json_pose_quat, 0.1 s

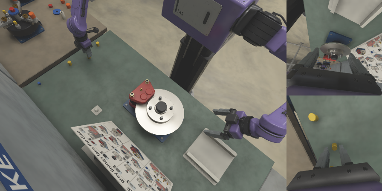R 461 -413 47, 0 0 -100, 0 100 0, 34. L 354 351 199, 16 -62 -77, 97 25 0, 94. Base. Camera 735 280 888, -34 -28 -90, -71 70 5
{"right": {"position": [0.461, -0.413, 0.047], "rotation": [0.001, 0.001, 1.000, 0.001], "gripper": 0.034}, "left": {"position": [0.354, 0.351, 0.199], "rotation": [0.272, 0.576, 0.743, -0.208], "gripper": 0.094}, "base": [0.000, 0.000, 0.000]}

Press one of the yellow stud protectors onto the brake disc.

{"right": {"position": [0.460, -0.412, 0.030], "gripper": 0.031}}
